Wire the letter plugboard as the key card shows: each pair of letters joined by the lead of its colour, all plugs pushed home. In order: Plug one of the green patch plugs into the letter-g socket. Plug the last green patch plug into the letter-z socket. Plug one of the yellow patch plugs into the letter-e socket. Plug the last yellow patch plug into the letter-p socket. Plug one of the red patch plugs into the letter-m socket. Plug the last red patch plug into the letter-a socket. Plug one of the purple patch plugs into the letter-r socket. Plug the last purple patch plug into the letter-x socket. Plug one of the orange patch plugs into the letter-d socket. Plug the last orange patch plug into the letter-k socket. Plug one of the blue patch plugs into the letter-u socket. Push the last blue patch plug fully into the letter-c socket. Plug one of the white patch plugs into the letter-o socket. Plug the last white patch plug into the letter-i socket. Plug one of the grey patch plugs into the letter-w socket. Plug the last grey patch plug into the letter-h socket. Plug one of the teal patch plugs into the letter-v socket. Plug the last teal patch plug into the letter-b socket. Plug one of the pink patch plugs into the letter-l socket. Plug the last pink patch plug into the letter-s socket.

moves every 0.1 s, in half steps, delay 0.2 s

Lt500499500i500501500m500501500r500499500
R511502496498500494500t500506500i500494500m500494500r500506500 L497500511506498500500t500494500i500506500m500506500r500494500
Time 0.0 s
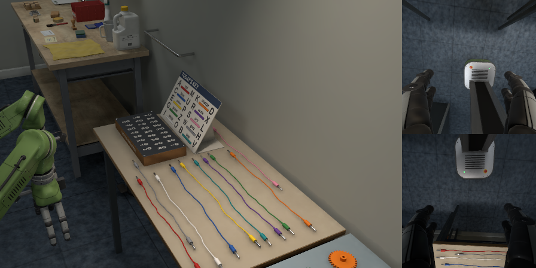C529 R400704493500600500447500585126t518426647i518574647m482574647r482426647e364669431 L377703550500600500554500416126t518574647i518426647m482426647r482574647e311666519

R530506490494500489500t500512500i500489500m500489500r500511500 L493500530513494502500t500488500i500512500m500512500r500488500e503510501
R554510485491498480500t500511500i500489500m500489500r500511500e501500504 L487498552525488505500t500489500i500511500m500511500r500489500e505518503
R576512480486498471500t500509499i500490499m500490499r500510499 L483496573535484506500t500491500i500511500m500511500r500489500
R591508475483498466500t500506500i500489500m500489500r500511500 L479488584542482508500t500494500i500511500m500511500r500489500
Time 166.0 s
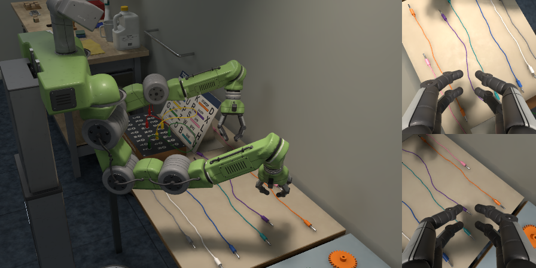C529 R564717553516588545595499469021t518482647i518519646m482518647r482481646e483690535 L536714627500591459400499497021t518518647i518481646m482481646r482519647e460669641

L535530407468470491500
L533532406467470489500
L531534406469470487500
L529536407468468485500
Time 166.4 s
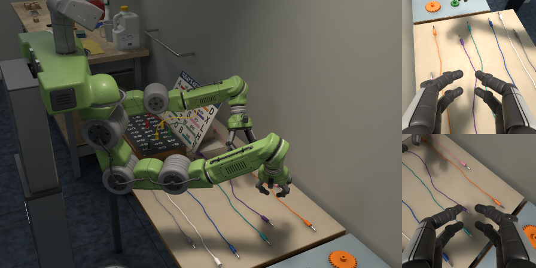C529 R564717553515588545595500469021t518482647i518519646m482518647r482481646e483690535 L545720606514580442403499475021t518518647i518481646m482481646r482519647e458679636

L527538407467468481500
L525544406466468479500
L522548409466468477500
L515550428468468479500
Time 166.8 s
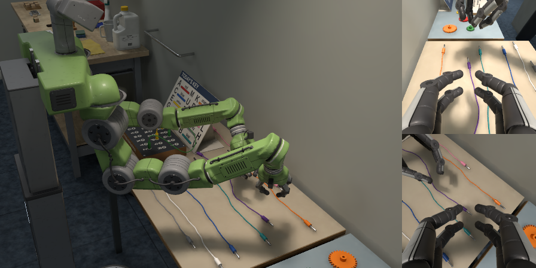C529 R564717553515588545595500469021t518482647i518519646m482518647r482481646e483690535 L552728584535563431411499455021t518518647i518481646m482481646r482519647e452694628

L507548449472470479500
L502538474482476483500
L498526494489484487500
L499512503493490492500
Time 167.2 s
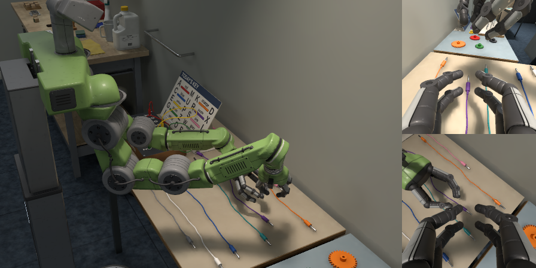C529 R564717553515588545595500469021t518482647i518519646m482518647r482481646e483690535 L556739569556543429422499438021t518518647i518481646m482481646r482519647e443707623

hold
hold
hold
hold
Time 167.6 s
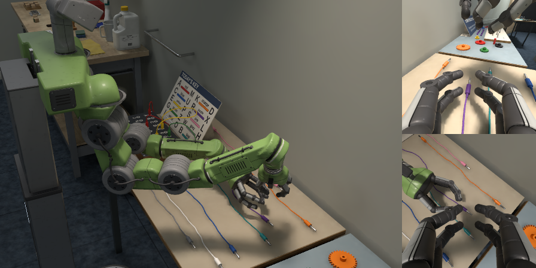C529 R564717553515588545595500469021t518482647i518519646m482518647r482481646e483690535 L556741569562538431426500433021t518518647i518481646m482481646r482519647e441710623

hold
L495496504
hold
L497496503
hold
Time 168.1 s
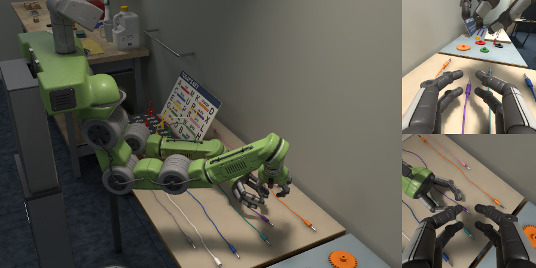C529 R564717553515588545595500469021t518482647i518519646m482518647r482481646e483690535 L556741569562538431426500433021t518518647i518481646m482481646r482519647e440710623

hold
L503514497
L510528493500498500500
L512538492
L510540493
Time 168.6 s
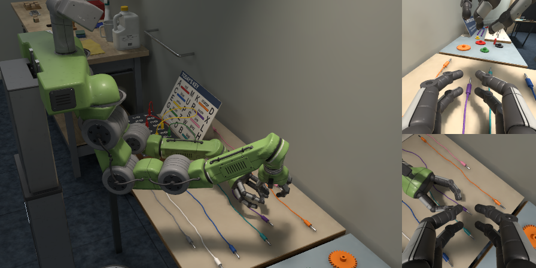C529 R564717553515588545595499469021t518482647i518519646m482518647r482481646e483690535 L557743568562538431426500433021t518518647i518481646m482481646r482519647e442710623

L505534494
L501524496
R496498501 L497516499
L498510501
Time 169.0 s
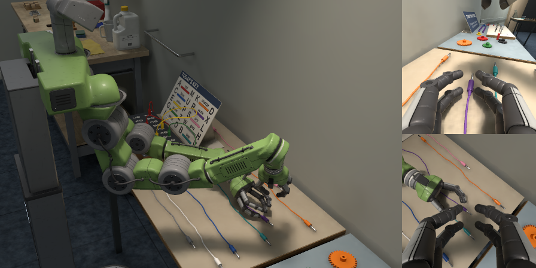C529 R564717553515588545595499469021t518482647i518519646m482518647r482481646e483690535 L559751567562538431426500433021t518518647i518481646m482481646r482519647e446709622

L498504501
hold
hold
Lt500496500i500503500m500502501r500497500
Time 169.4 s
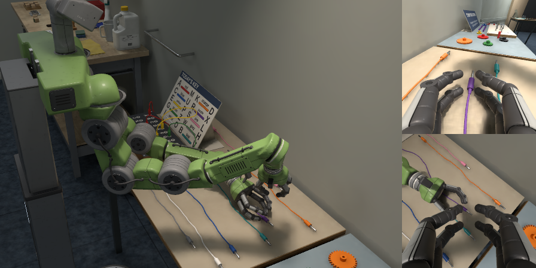C529 R564717553516588545595499469021t518482647i518519646m482518647r482481646e483690535 L559752567563537432426500432021t518518647i518481646m482482646r482519647e446709621

Lt500494499i500505500m500504500r500495500
Lt500494500m500504500
Lt500495500i500505500m500505500r500494500
Lt500495500i500505500m500505500r500494500
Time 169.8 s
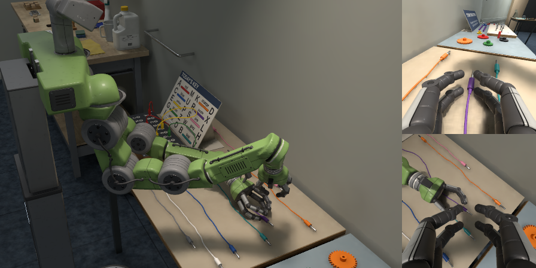C529 R564717553515588545595499469021t518482647i518519646m482518647r482481646e483691535 L560752567563537432426500432012t518513647i518485647m482483647r482516647e446709621

Lt500495500i500505500m500506500r500494500
Lt500495500i500505500m500506500r500493499
Lt500496500i500505500m500506500r500493499
Li500505500m500506500r500492499
